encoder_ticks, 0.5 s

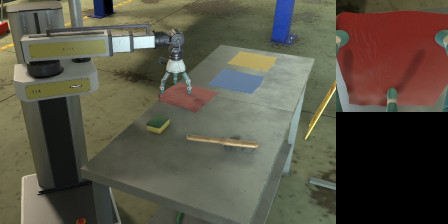R joints -83 71 79 0 -90 -18, 120 586 37, 0 0 -100, -19 98 0, 132, tips 0 -74 147, 64 37 147, -64 37 147. Torso joints 653. Camera 1637 34 792, -83 28 -48, 32 95 0
1103,71,79,2051,1022,1846,132,0,-74,147,64,37,147,-64,37,147,653

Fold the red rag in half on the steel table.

1109,66,74,2050,1021,1629,97,0,-60,147,46,26,146,-46,27,147,653
